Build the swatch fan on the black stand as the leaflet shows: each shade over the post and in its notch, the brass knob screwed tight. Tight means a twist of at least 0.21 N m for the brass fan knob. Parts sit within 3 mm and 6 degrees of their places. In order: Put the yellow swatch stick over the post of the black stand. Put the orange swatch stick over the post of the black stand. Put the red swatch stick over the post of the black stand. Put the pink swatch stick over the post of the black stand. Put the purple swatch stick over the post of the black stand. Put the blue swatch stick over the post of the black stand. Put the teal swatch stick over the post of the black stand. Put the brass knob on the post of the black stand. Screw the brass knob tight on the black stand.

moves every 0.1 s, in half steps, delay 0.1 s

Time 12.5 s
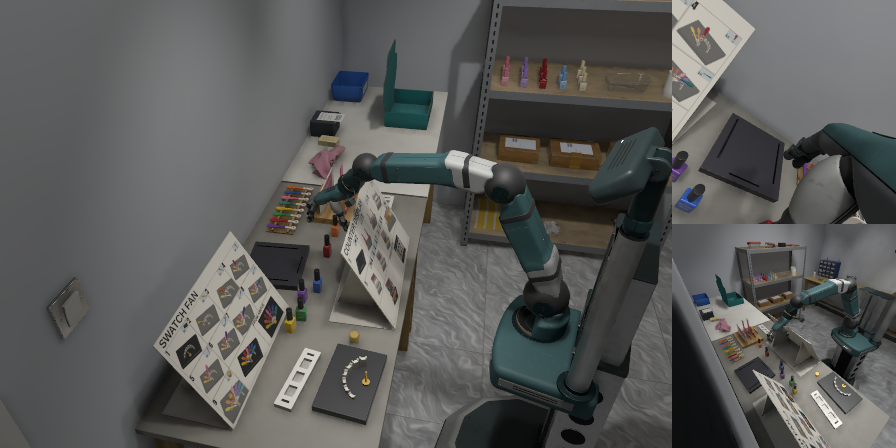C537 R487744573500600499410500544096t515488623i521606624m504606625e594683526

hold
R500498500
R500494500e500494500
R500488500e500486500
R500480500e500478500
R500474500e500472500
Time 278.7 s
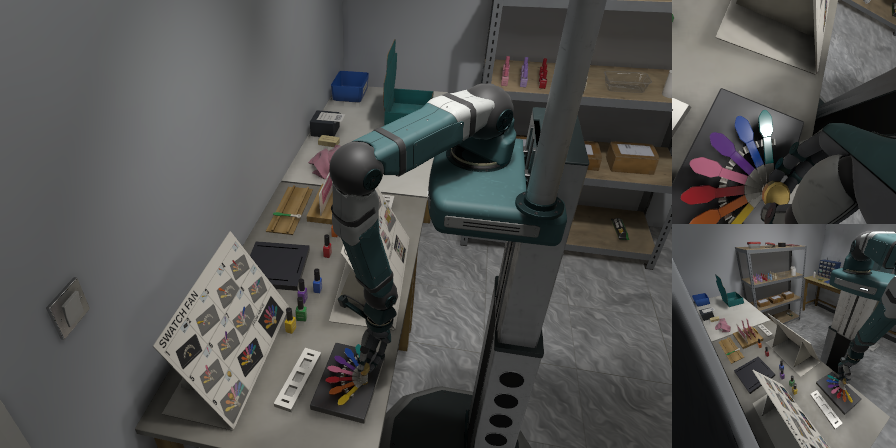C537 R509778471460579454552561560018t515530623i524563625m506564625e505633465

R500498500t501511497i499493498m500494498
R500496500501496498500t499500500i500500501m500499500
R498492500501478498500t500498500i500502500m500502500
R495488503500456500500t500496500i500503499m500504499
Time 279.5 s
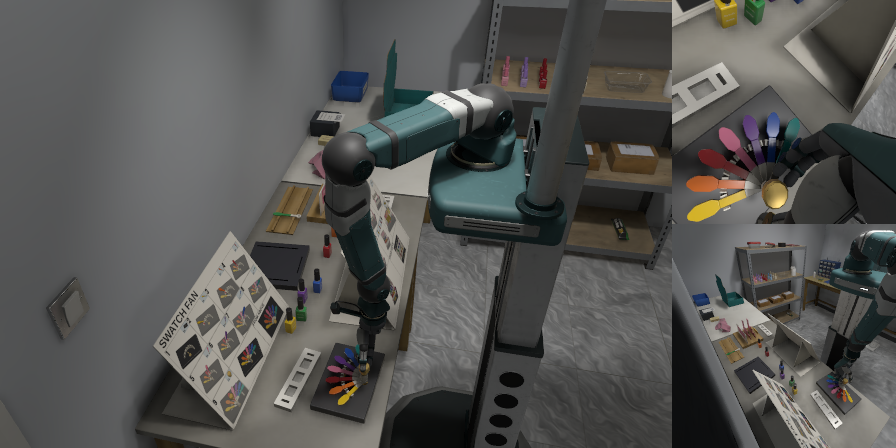C537 R509777471493580440509560579042t514519624i524577625m506577625e501631470

R491500496500394500500t501498500i500499500m500499500
R491500496500394500500
R492500494500394500500
R494500493500396500500
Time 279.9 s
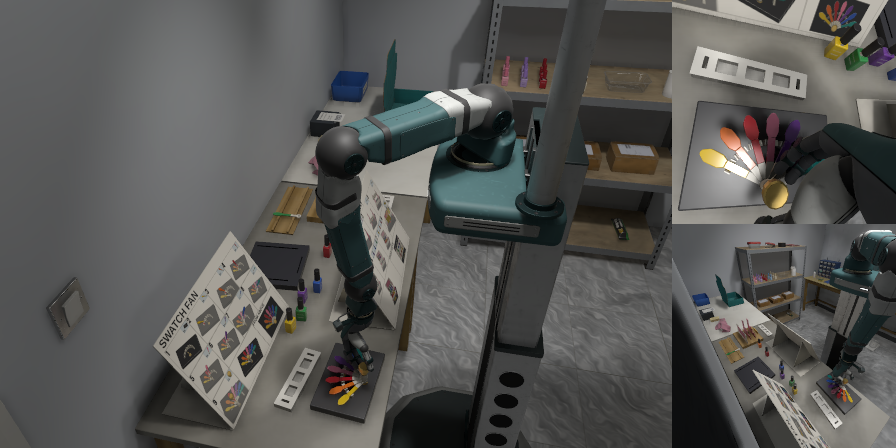C537 R509777471538580453450560563046t515517624i524577625m506578625e498630475

R494500491500396500500
R496500491500394500500
R500498490500394500500
R500498490500396500500
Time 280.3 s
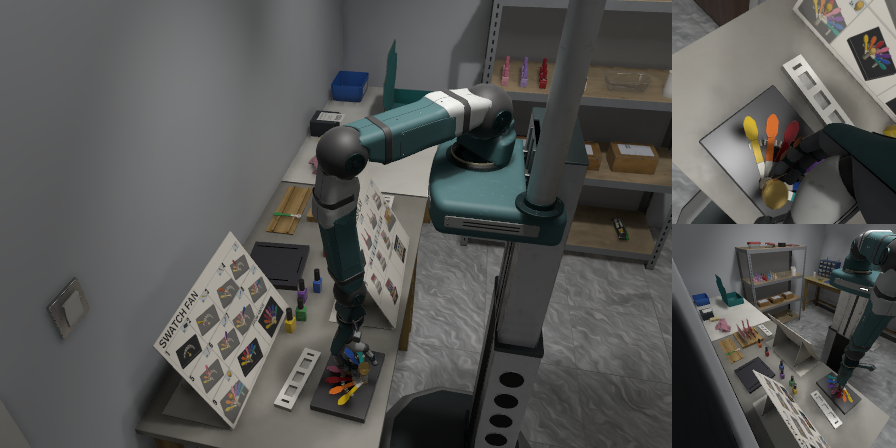C537 R508777471560580493421560509046t515516624i524577625m506578625e498630475

R502500489500396500500
R504500491500396500500
R506500492500396500500
R509498494500394500500
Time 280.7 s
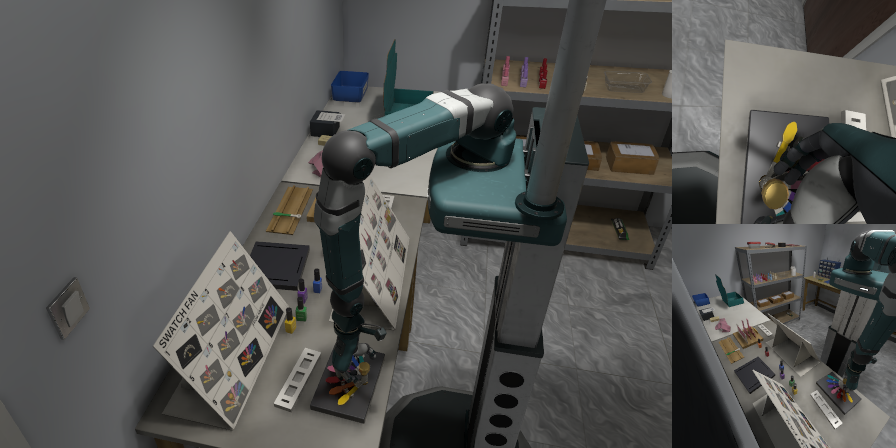C537 R508777470547580537437560451046t515516624i524577625m506578625e501629470

R511500495500394500500
R509500496500396500500
R510500500500396500500
R511500502500396500500
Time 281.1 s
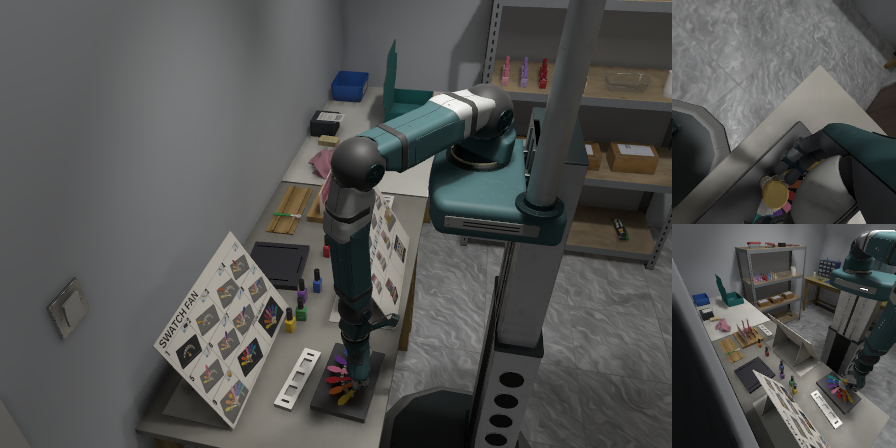C537 R509777470507580560490560421046t515516624i524577625m506578625e505629464

R511500504500396500500
R510500506500396500500
R508500506500396500500
R506500507501396498500
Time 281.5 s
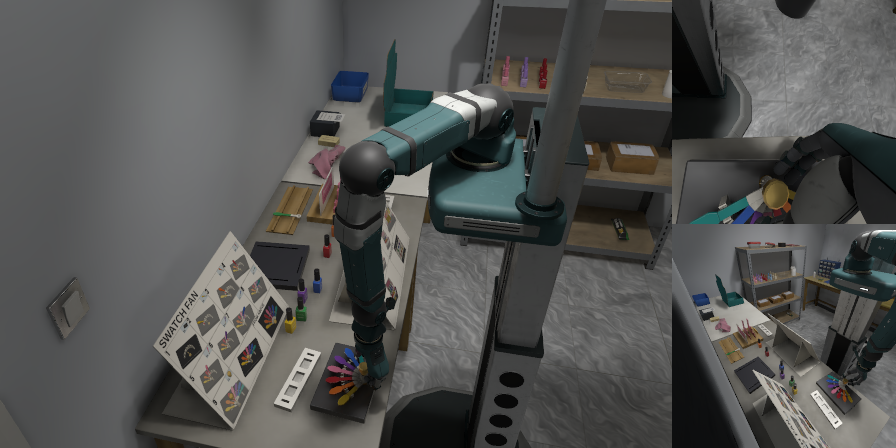C537 R509777470463580547549560437046t515516624i524577625m506578625e509629460

R506500509500394500500
R505500511500394500500
R502502510500396500500
R500504510500400500500
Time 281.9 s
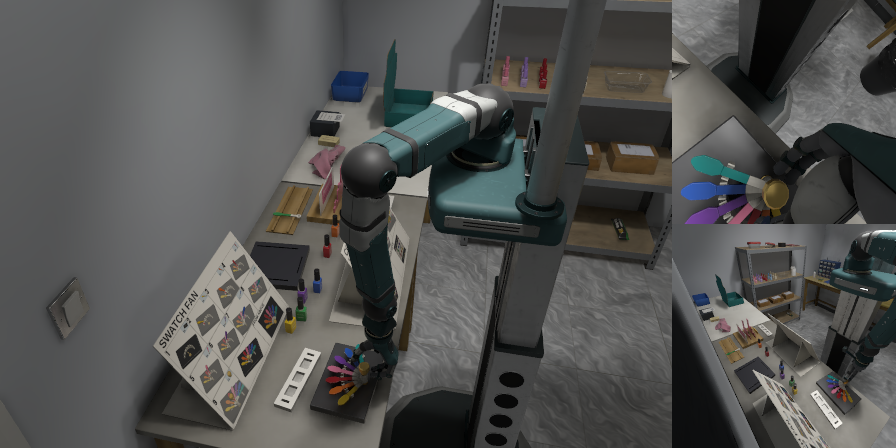C537 R510777471440580508579560490046t515516624i524577625m506578625e510630459

R500506508500416500500
R499508506500440500500
R499506502500468500500
hold
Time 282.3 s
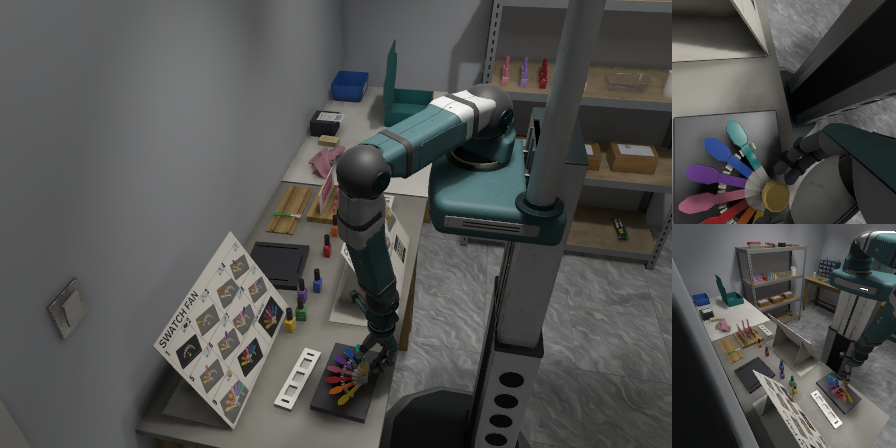C537 R510778471445580476573560533046t515516624i524577625m506578625e508632461

R500500500
R500500500500500500500
hold
Rt500505500i500496500m500496500
hold
Ri500496500m501496500
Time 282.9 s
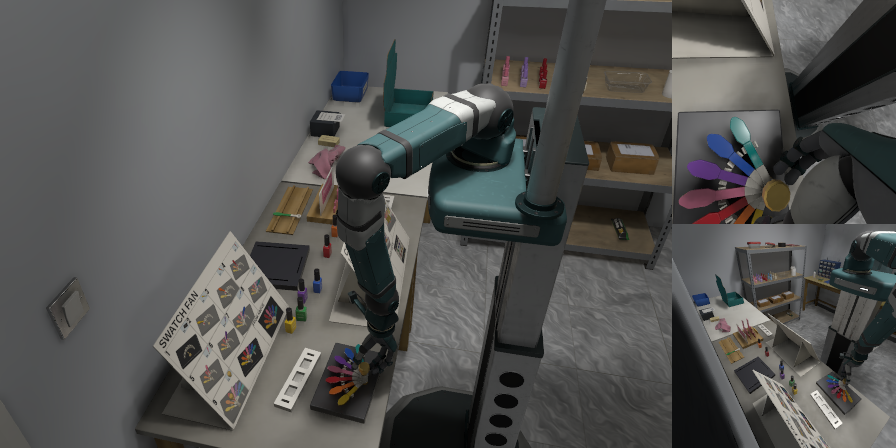C537 R510779471446580474572560534044t515517624i524576625m506577625e507632462

Rt500504500i500496500m501496500
Rt500504500i500496500m500496500
Ri500496500m500496500
Rt500504500i500496500m500496500
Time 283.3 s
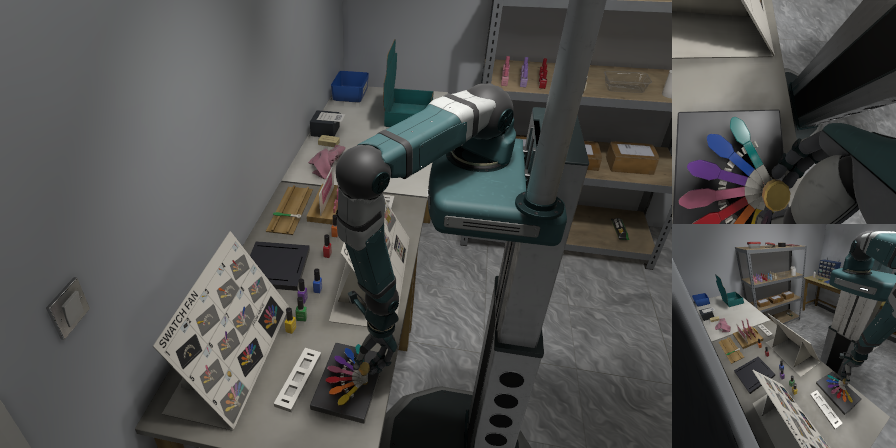C537 R510779471446580475572560534033t516523624i524571625m507571625e507632462

Rt500504500i500496500m500496500
Rt500504500i500496500m500496500
Rt499504500i500496500m500496500
Rt499500500i500496500m500496500
Rt500504499i499499500m500499500
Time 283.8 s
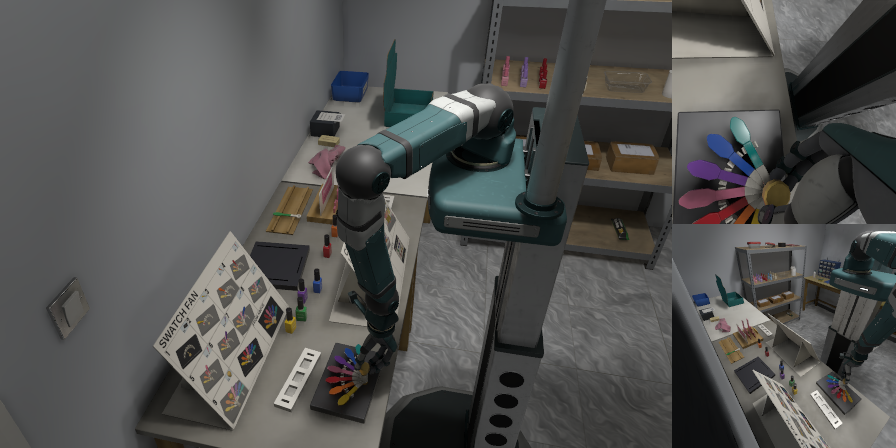C537 R510779471446580475572560534023t515527625i524565625m507565625e507632462

Rt501515496i499495498m499495498
R500498500t502524492i498490497m499490496
Rt503525491i498489496m499488495
Rt503524491i498487496m500487495
Rt502521493i498489497m500489496
Rt502522492i498488496m500488495
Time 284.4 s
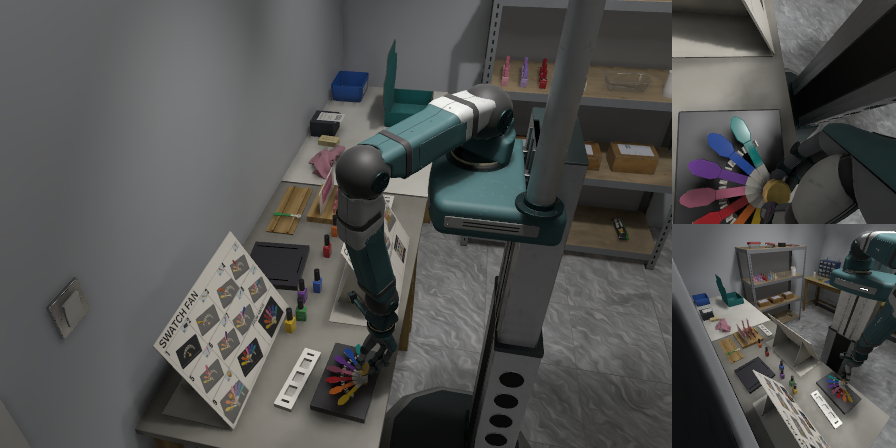C537 R509779471446580474572560534019t516530624i524564625m506564625e507632462

R502500501500504500500t502524491i498487496
R502500500500522500500
R503500497500544500500
R503500495500572500500
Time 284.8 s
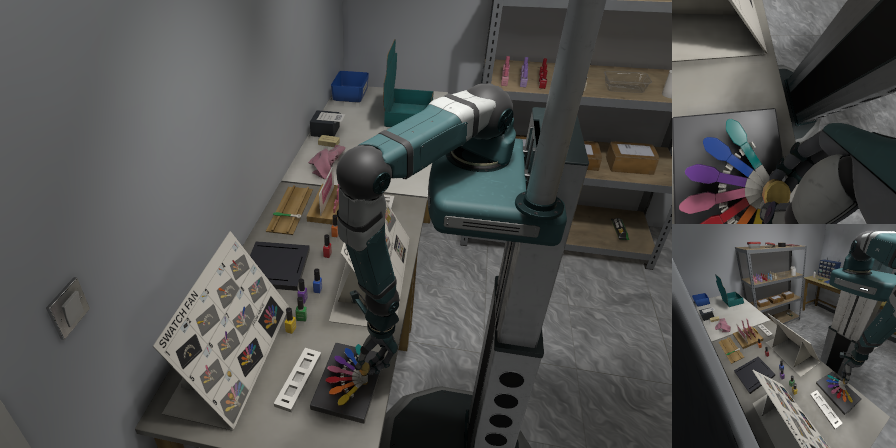C537 R509779471443580480575560526019t515530624i524564625m506564625e508632461

R502498491502594500500
R500500490501604498500
R498500490500606500500
R496500493500606500500
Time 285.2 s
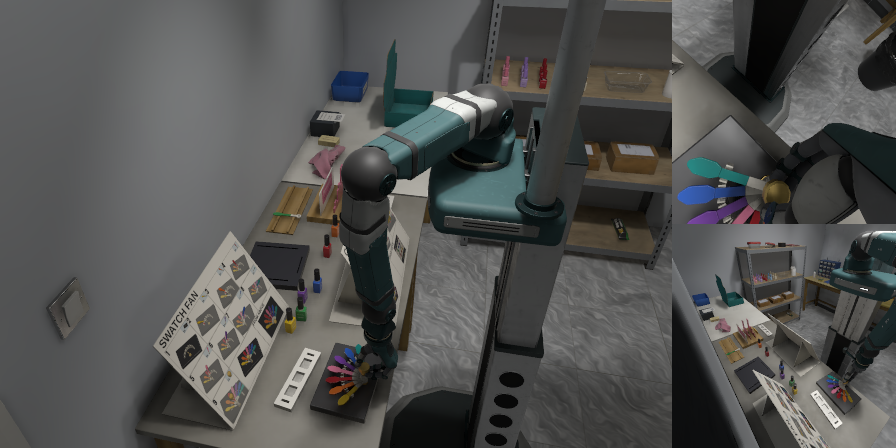C537 R509779470444580521575560472019t515530624i524564625m506564625e510631459

R494500493500606500500
R494500493500604500500
R493500496500604500500
R491498498500606500500
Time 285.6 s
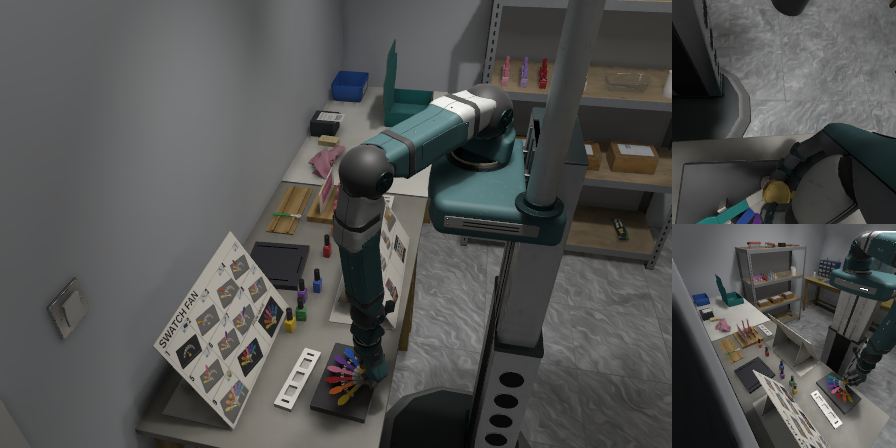C537 R509779470475580555534560428019t515530624i524564625m506564625e509631460

R491500498500604500500
R490500500500604500500
R490500502500606502500
R491500504499606502500
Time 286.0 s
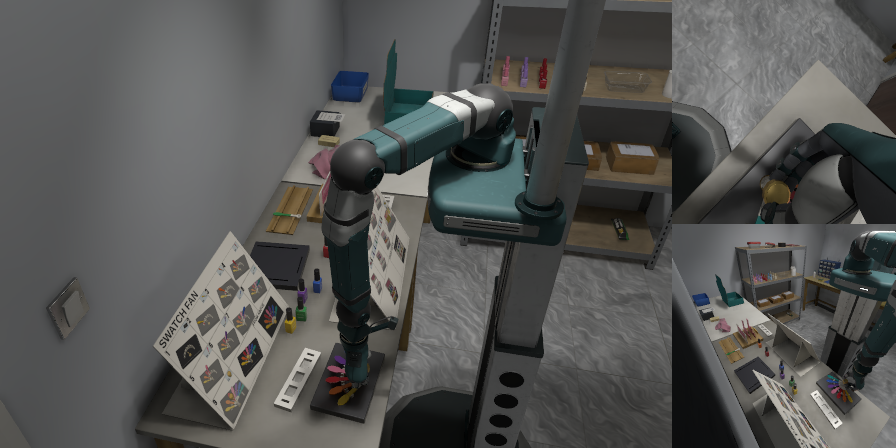C537 R509779470521579557473561425019t515530624i524564625m506564625e505631465

R491500506499604502500
R494500508500604502500
R496498509500606500500
R496500509500606502500
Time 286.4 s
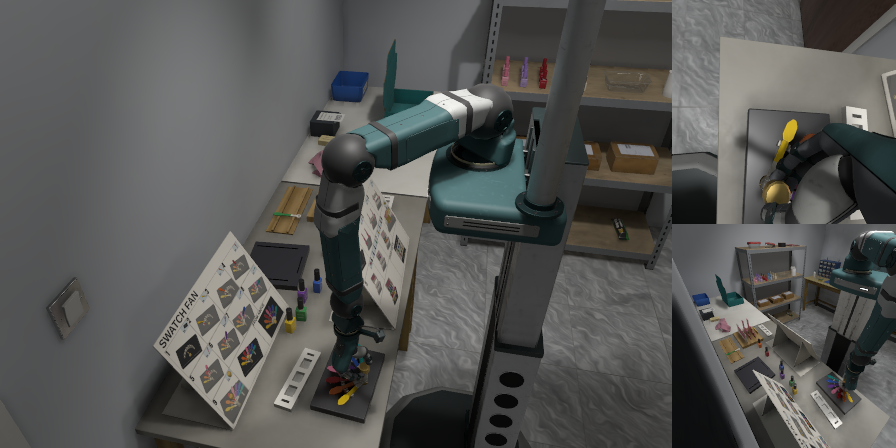C537 R509779471555580526428561467018t515530624i524564625m506564625e501631470

R498500511499604502500
R500500510499604502500
R502500510500606500500
R504500509500604500500
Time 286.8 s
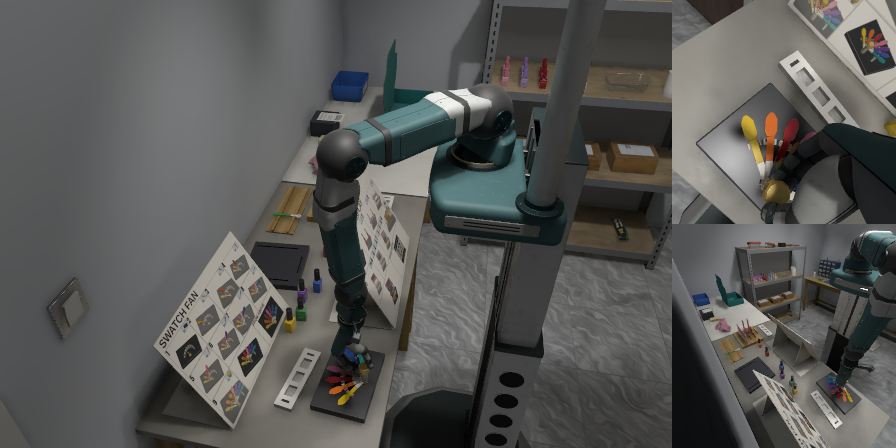C537 R509779471557580480425560527018t515530624i524564625m506564625e498631475

R506500509500604500500
R508500506500604500500
R510500506500606500500
R509500504500606500500
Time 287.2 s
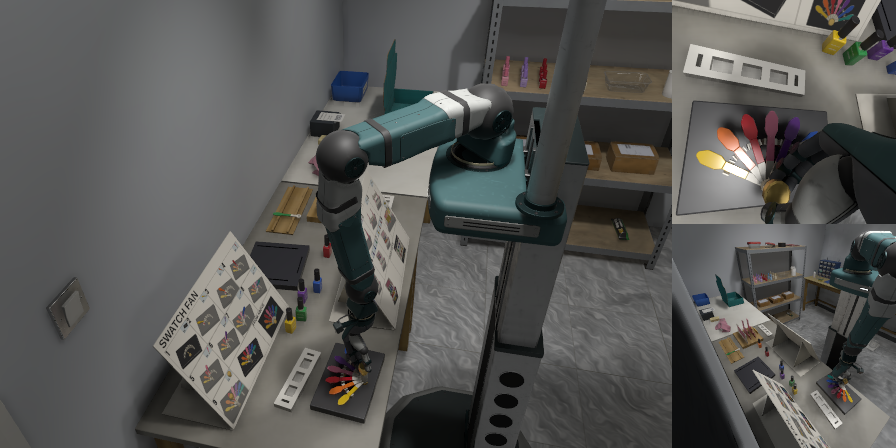C537 R509779471526580446466560572018t515530624i524564625m506564625e498632475

R511500502500604500500
R510500500500604500500
R510500498500602500500
R508500498500584498500
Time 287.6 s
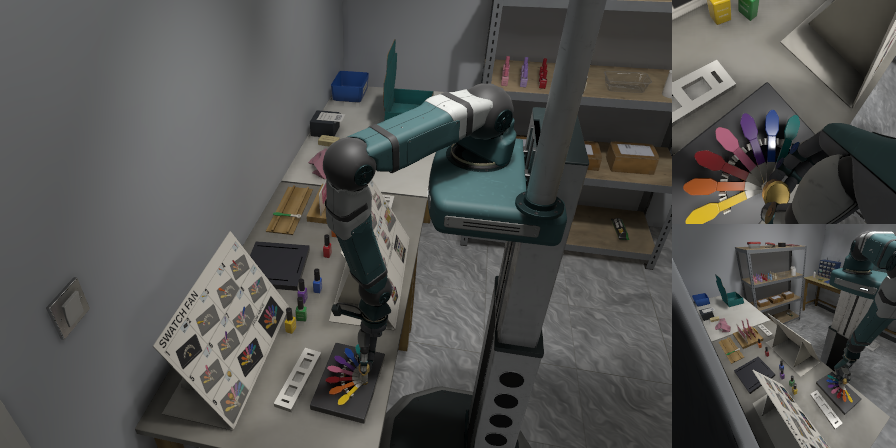C537 R509779471480580443526561575018t514530624i524564625m506564625e502633470

R504500499501560498500t504523492m500487495
R502500500501532498500
hold
hold
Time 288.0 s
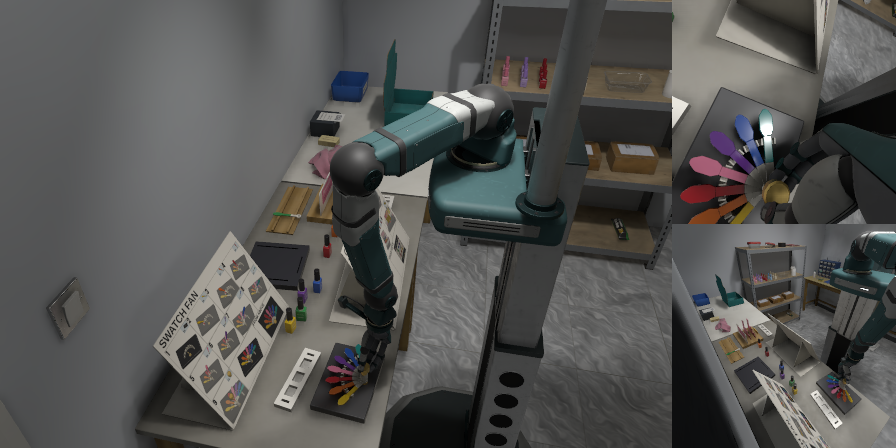C537 R510779471460580454552560560018t515530624i524564625m506564625e505633465

R500498502t503518495i499490497m500491496
R499496502500496500500t501506499i500497499m500497499
R497490505500476500500t500499500i500501500m500501500
R495486505500452500500t500497500i499503500m500503500
R493488506500422500500t500494500i499503500m500504499
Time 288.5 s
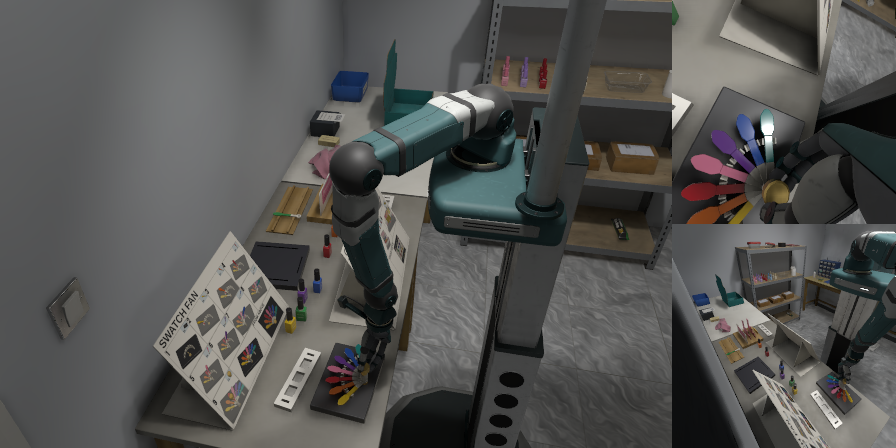C537 R509778471463580452548561564021t515530624i524567626m506566626e504632466

R489492505500398500500t500487500i499510499m500510498
R486498501500388500500i500509498m500510498
R487502499500388500500i500508499m500509499
R491502498500388500500i500501500m500502500
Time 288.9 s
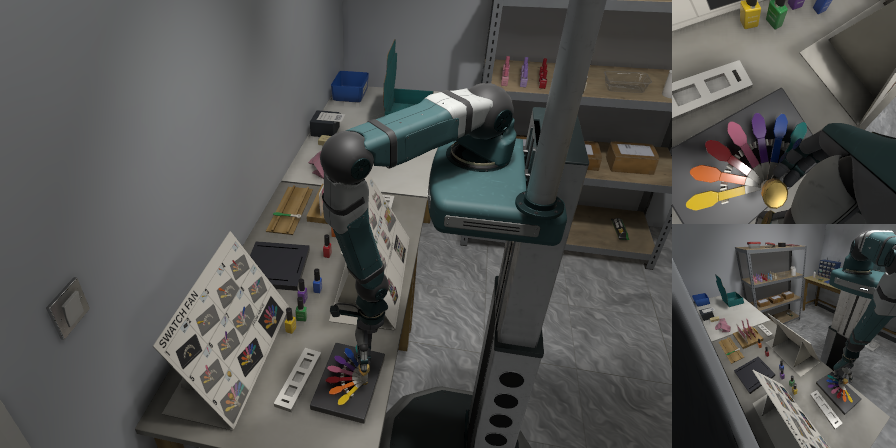C537 R509777471502580440497560580042t515519624i523577625m506576625e500630472

R491500496500386500500m500499501
R492498494500386500500m500498501
R494498491500388500500
R495500489500388500500m500499500
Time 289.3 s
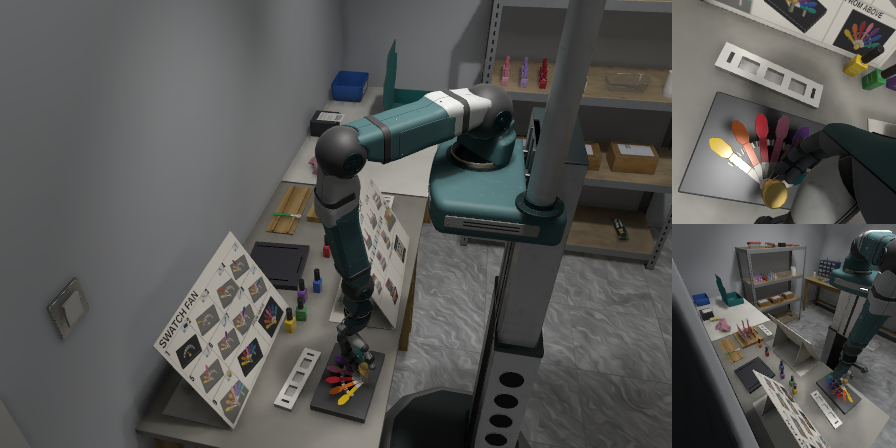C537 R509777471546580461438560551046t515517624i523578625m506578625e498630476

R497500488500388500500
R500500490500388500500
R502500489500386500500
R504500489500388500500
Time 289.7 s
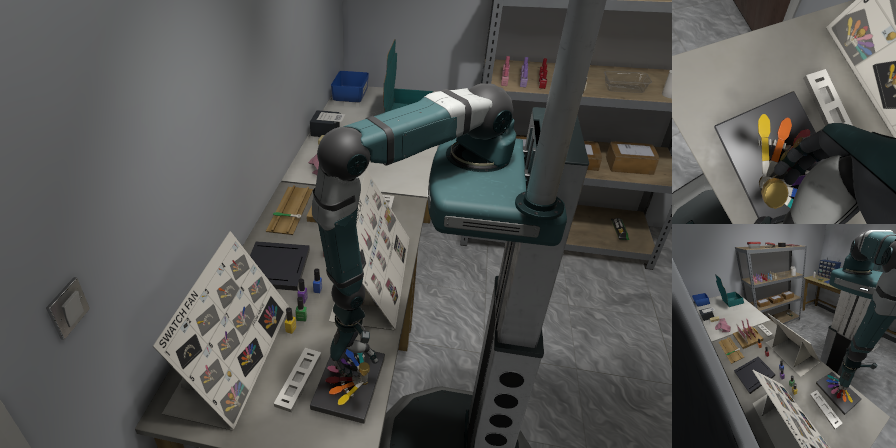C537 R509777471559580509421560488046t515516624i523578625m506578625e499629473

R508498490500388500500
R508498492500388500500
R509500496500388500500
R512500497500388500500
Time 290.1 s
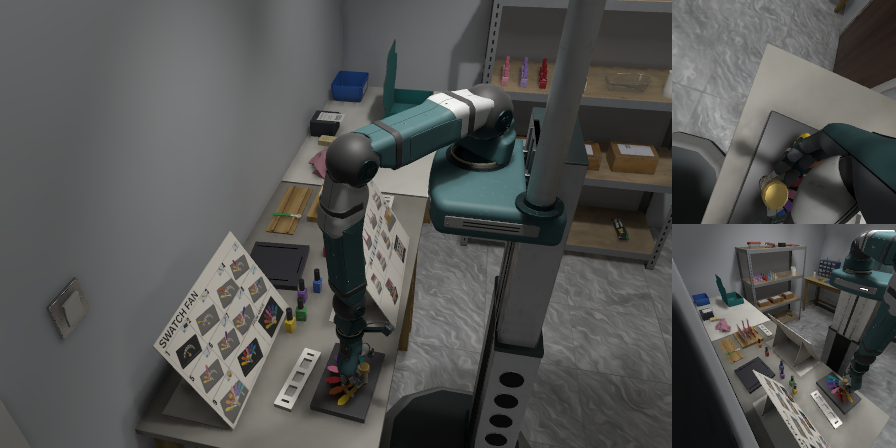C537 R509777470533580550456560433046t515516624i523578625m506578625e503629467

R512500499500388500500
R511500502500388500500
R511500504502388500500
R510500508501388498500
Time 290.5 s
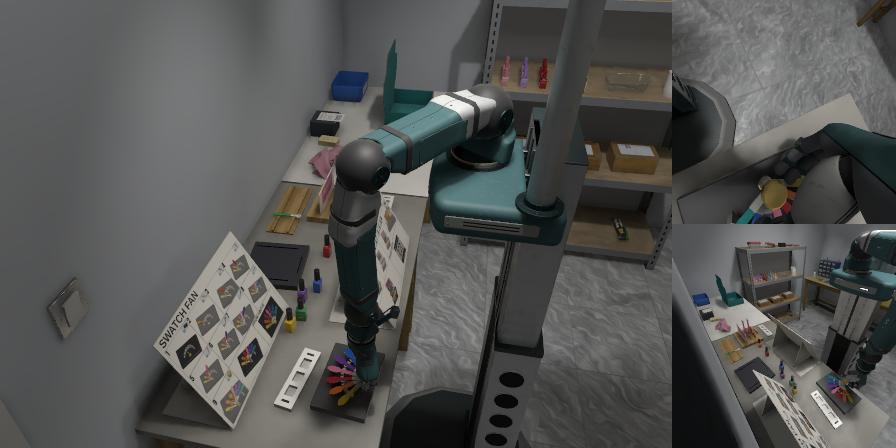C537 R509777470485580558520560423046t515516624i523578625m506578625e508629461

R508500508500388500500
R507500511500388500500
R505500511500388500500
R503502512500388500500
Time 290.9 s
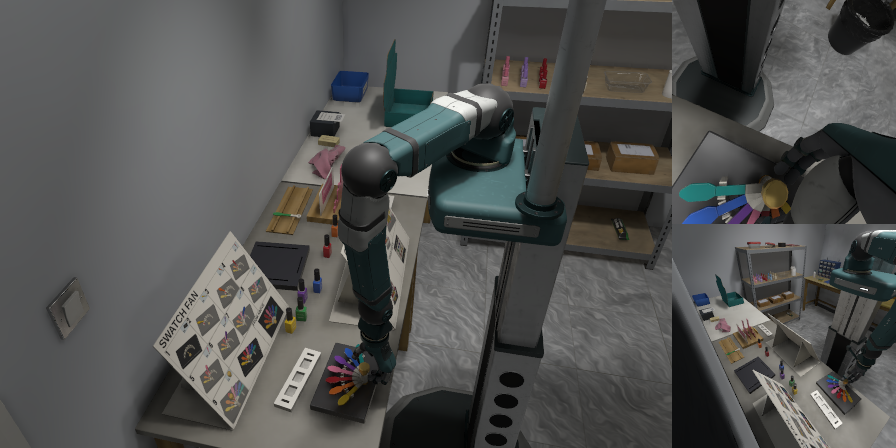C537 R510777470447580528571560463046t515516624i523578625m506578625e510630459

R501504512500392500500
R500508508500412500500
R499510506500436500500
R499506502500466500500
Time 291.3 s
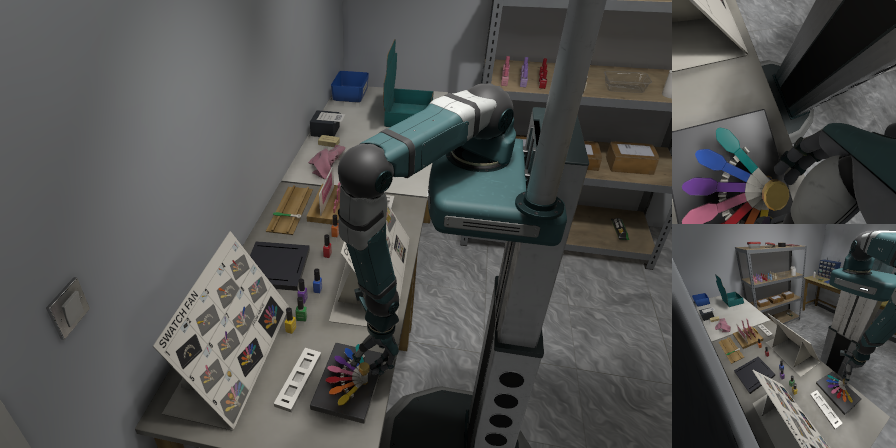C537 R510778471442580483577560522046t515516624i523578625m506578625e508631461

R498502500500488500500
R500500500
hold
Rt500504500i500496500m500495500
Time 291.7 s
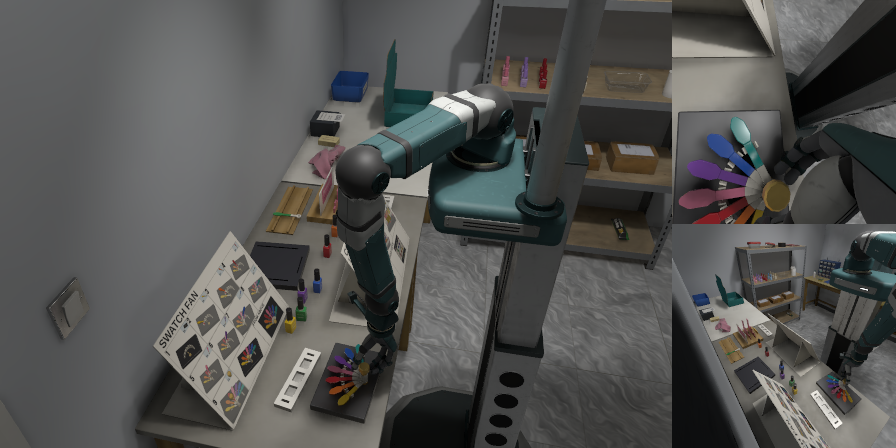C537 R510779471446580474572560534046t515516624i523578625m506578625e507632462

hold
Rt500504500i500496500m500495500
Rt500503500i500496500m500495500
Rt500503500i500496500m500495500
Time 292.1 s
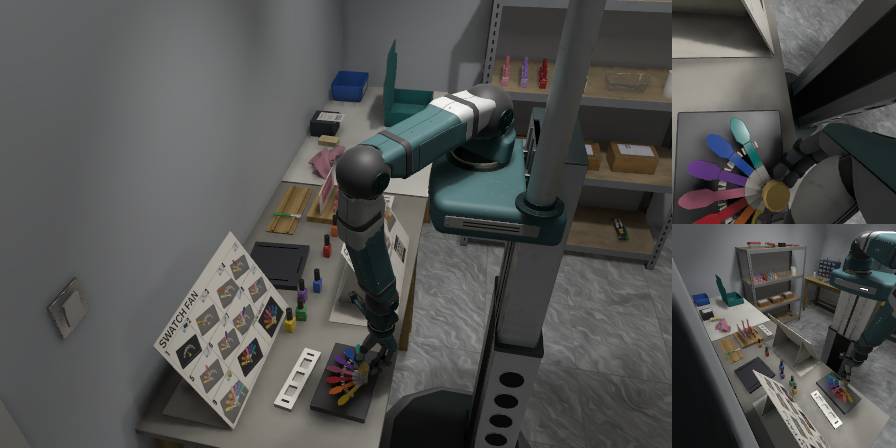C537 R510779471446580474572560534037t515520624i523573625m506572625e507632462

Rt500503500i500496500m500495500
Rt500503500i500496500m500495500
Rt500503500i500496500m500495500
Rt500503500i500496500m500495500
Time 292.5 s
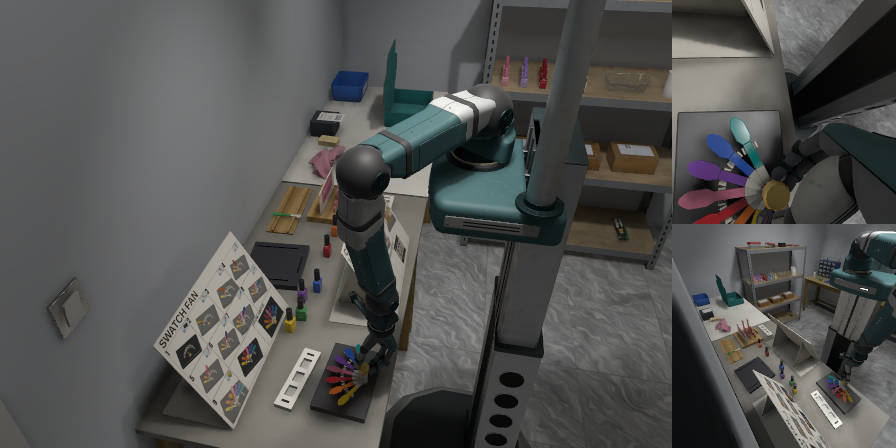C537 R510779471446580474572560534027t516524624i523568625m506566625e507632462

Rt500498500i500496500m501500500
Ri500496500m500501499
Rt500501500i501500500m500498499
Rt500511498i500496499m499493498
Rt501520495i499492497m499489496
Rt502524492i498489496m499486494
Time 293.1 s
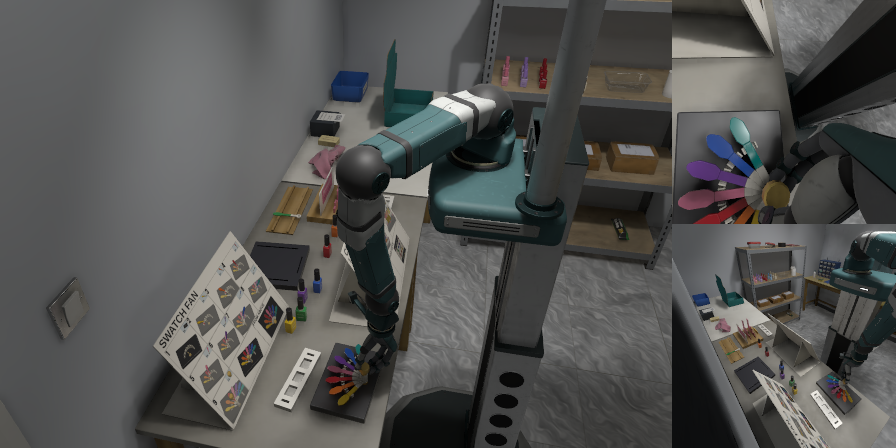C537 R510779471446580475572560534021t515528623i524564625m506564625e507632462

hold
Ri498489497m500485494
Rt502521493
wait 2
R500500500500504500500
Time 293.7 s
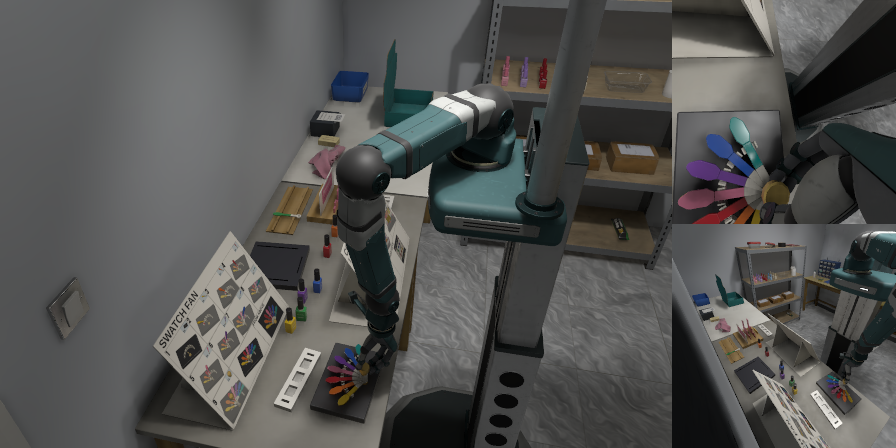C537 R510779471446580474572560534019t516530623i523564625m506564625e507632462

R500500498500524500500
R501500496500548500500
R500500492500578500500
R498500490500602500500
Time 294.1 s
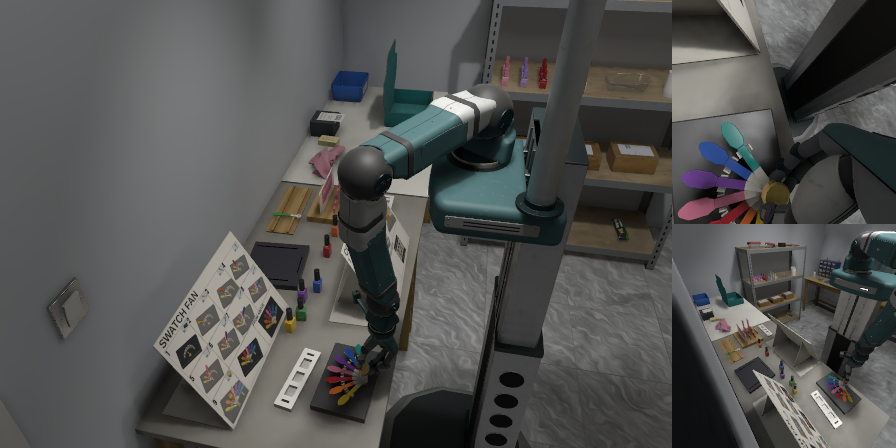C537 R510779471442580484577560521019t516529623i523564625m506564625e508632460

R498500490502610500500
R496500491502612500500
R492500492500614500500
R490500494500614500500
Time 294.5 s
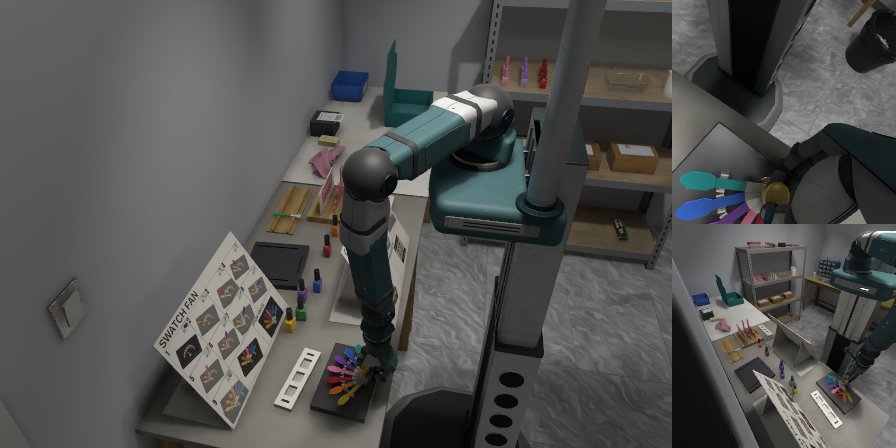C537 R510779470448580530570560461019t516529623i523564625m506564625e510631458

R491500496500614500500
R489500498500614500500
R488500501500612500500
R488500503500612500500
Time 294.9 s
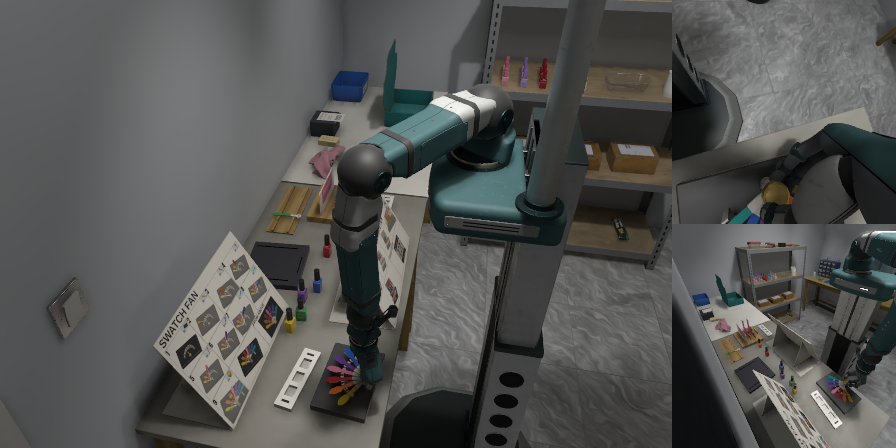C537 R509779470488580559516560422019t516530623i523564625m506564625e508631461

R489500507500612500500
R492500508500612502500
R494500510499612502500
R494500512499612502500
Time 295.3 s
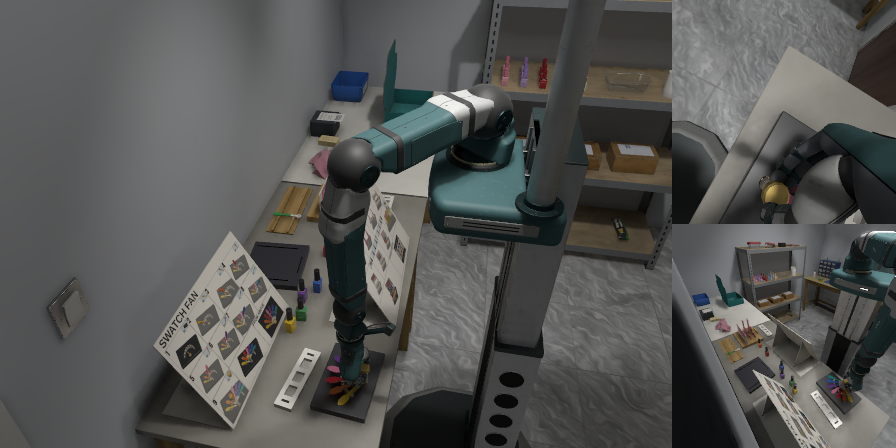C537 R508779470536579549453561436019t516530623i523563625m506564625e503631467

R496500511500612500500
R499500513500612500500
R503500512500612500500
R505500511500614502500
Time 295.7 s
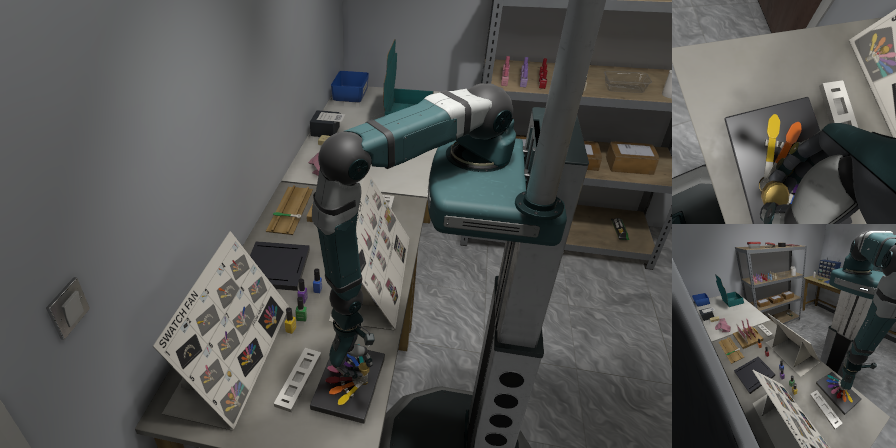C537 R508779471560580507421560491019t515530623i523564625m506564625e499631473

R507500511499614502500
R508500508500612502500
R510500506500612500500
R512500506500612500500t501520493
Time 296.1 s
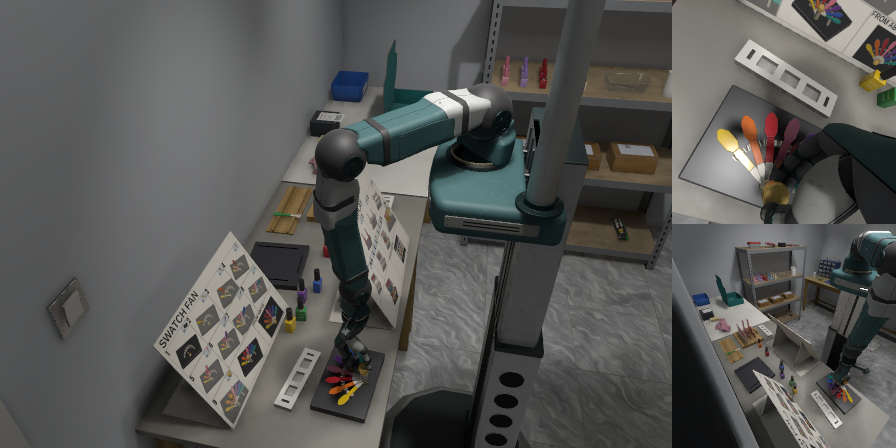C537 R508779471544580460441560553019t515530623i523564625m506564626e498632476

R513500503500612500500
R512500499500612500500
R512500497500612500500
R511502495500608500500
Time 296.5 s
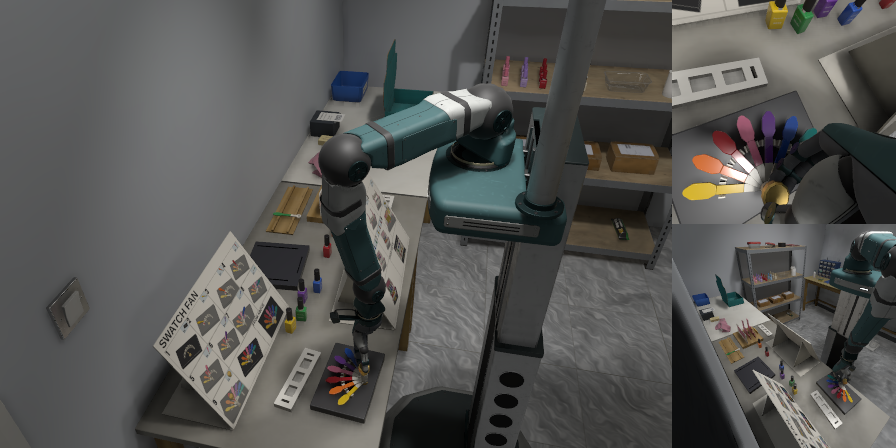C537 R509779472500580440500560580018t515530623i523564625m506564626e500633472

R509502494500588500500
R505500495500564498500
R501500496501534498500
R500500498501512498500
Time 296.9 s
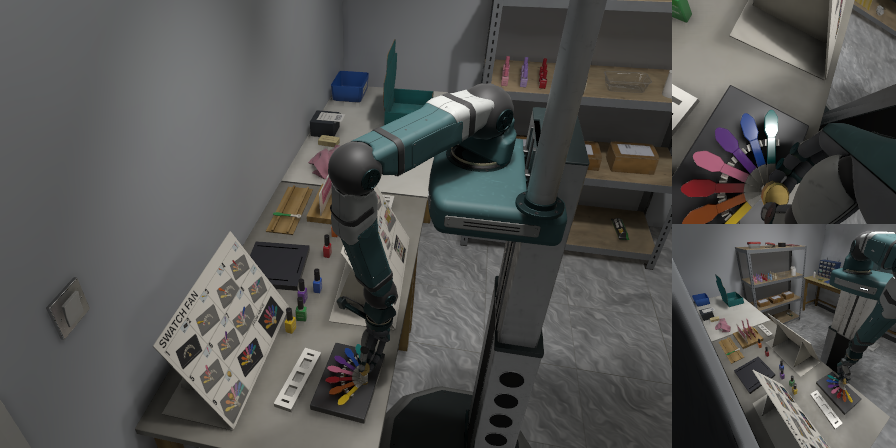C537 R510779471463579452549561563018t515530623i523564625m506564626e504633466

R500500498500502500500
hold
hold
Rt502515496i499492497m499488495
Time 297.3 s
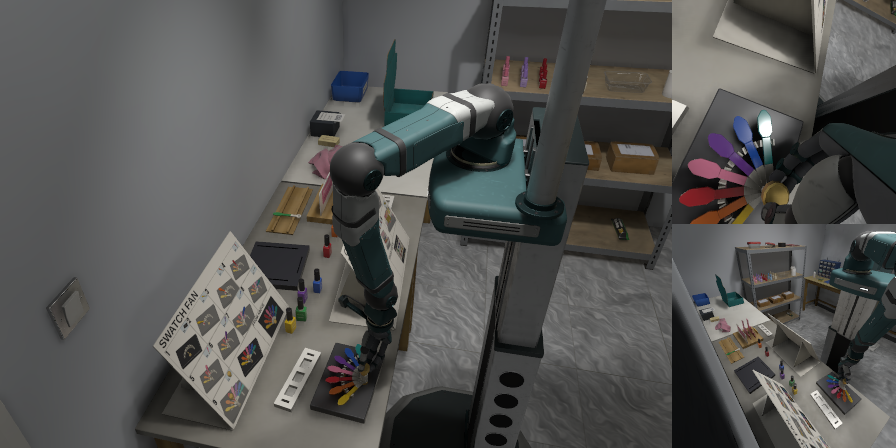C537 R510779471460580454552561560018t515530623i523564625m506564626e505633465

R498496499500496500500t500505499i500497499m500496499
R496490501500478500500t500499500i500501500m500501500
R494486501502454500500t500496500i500502500m500503500
R493488504502426500500t500494500i499503499m500503499
R491492506500406500500t500488501i499509499m500511498
